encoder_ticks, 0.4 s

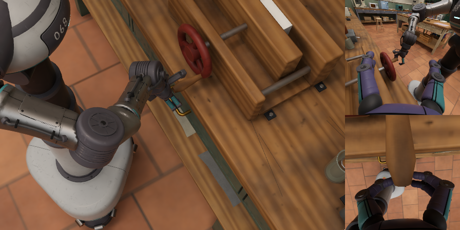R joints 75 7 67 88 -126 -53 143, 332 47 14, 29 23 -93, 71 -71 4, 24, tips 0 -18 84, 8 19 84, -8 17 85. L joints 133 33 -30 99 -125 95 110, 285 247 237, 15 -97 -20, -99 -15 0, 83, tips 0 50 96, 8 -49 97, -8 -49 97. Torso joints 421. Camera 433 -424 999, -8 40 -92, 97 25 2
2905,2125,2808,3053,618,1447,3675,24,0,-18,84,8,19,84,-8,17,85,3562,2421,1709,3175,625,3133,3301,83,0,50,96,8,-49,97,-8,-49,97,421

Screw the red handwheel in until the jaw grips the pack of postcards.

2953,2250,2791,3302,546,1378,3789,59,0,-37,91,8,36,92,-8,36,92,3562,2421,1709,3175,625,3133,3301,83,0,50,96,8,-49,97,-8,-49,97,421
